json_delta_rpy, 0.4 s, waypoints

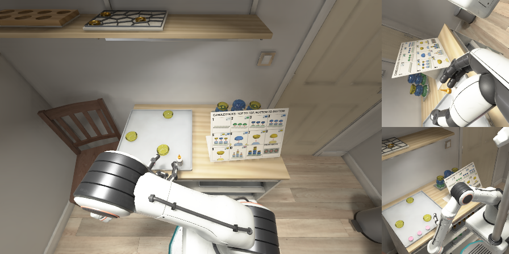R 358 280 149, 95 -31 4, -27 -87 -40, 65, tips 22 23 177, 34 109 178, 9 109 178, -14 57 93, -30 55 85. Base. Head 0 50. Camera 17 159 828, 64 0 -77, 0 -100 0

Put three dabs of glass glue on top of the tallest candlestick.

{"arm": {"position": {"x": -4.4, "y": -39.0, "z": -47.9}, "rotation": {"roll": -12.6, "pitch": 23.1, "yaw": 6.7}, "grip": 0.47, "thumb": {"thumb_x": 0.2, "thumb_y": 0.0, "thumb_z": 0.0}, "index": {"index_x": 0.0, "index_y": -0.2, "index_z": 0.5}, "ring": {"ring_x": -0.1, "ring_y": 0.3, "ring_z": -0.2}, "little": {"little_x": 0.2, "little_y": 0.3, "little_z": -0.6}}, "base": {"forward": 0.2, "left": 0.0, "turn_left": 0.0}}
